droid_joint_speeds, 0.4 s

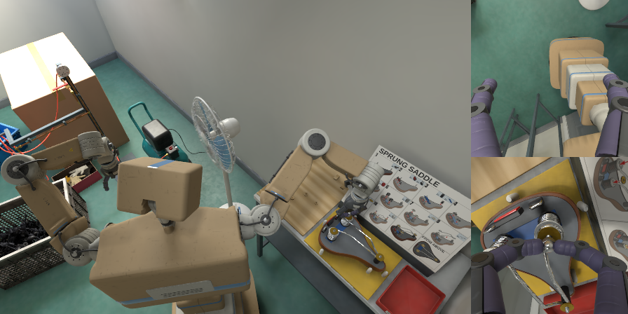R joints 121 37 89 100 69 19 -146, 116 -654 133, 0 0 -100, 8 -100 0, 9, tips 0 -14 129, 0 12 130. L joints 134 34 -105 117 -84 36 -100, 331 238 264, 0 0 -100, 0 -100 0, 126, tips 0 75 146, 0 -74 147. Torso joints 496. Base. Camera -374 -193 1203, 63 -3 -77, -13 -99 -7

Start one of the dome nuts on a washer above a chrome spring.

[-0.04, 0.02, 0.05, 0.00, -0.02, -0.04, 0.00, 1.00, 0.000, 0.000, 0.000, 0.000, 0.000, 0.000, 0.00, 0.00, 0.00, 0.00, 0.00, 0.00, 0.00, 0.00, 0.000, 0.000, 0.000, 0.000, 0.000, 0.000, 0.000, 0.000, 0.000, 0.000]
